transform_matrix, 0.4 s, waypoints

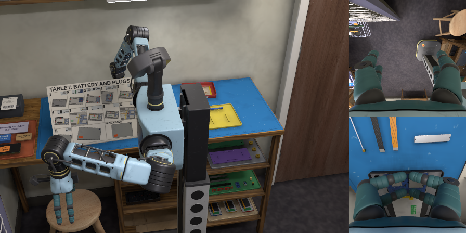R 184 -619 870, 4 1 -100, 0 100 1, 3, tips 19 -10 109, 19 10 109, -19 10 109, -19 -10 109. L 387 409 1190, 0 0 -100, 0 -100 0, 112, tips 19 66 131, 19 -66 131, -19 -66 131, -19 66 131. Base. Camera 207 1409 2227, -13 -80 -59, -99 16 1
right matrix: -0.999 0.003 0.036 0.184 0.003 1.000 0.005 -0.619 -0.036 0.006 -0.999 0.870; gripper: 0.003; thumb: 0.019 -0.010 0.109; index: 0.019 0.010 0.109; middle: -0.019 0.010 0.109; ring: -0.019 -0.010 0.109
left matrix: 1.000 0.000 -0.002 0.387 0.000 -1.000 -0.001 0.409 -0.002 0.001 -1.000 1.190; gripper: 0.112; thumb: 0.019 0.066 0.131; index: 0.019 -0.066 0.131; middle: -0.019 -0.066 0.131; ring: -0.019 0.066 0.131
base: 0.000 0.000 0.000

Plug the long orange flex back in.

right matrix: -1.000 0.020 0.003 0.056 0.020 1.000 0.007 -0.636 -0.003 0.007 -1.000 0.864; thumb: 0.019 -0.009 0.109
left matrix: 1.000 0.000 -0.001 0.387 0.000 -1.000 -0.001 0.409 -0.001 0.001 -1.000 1.189
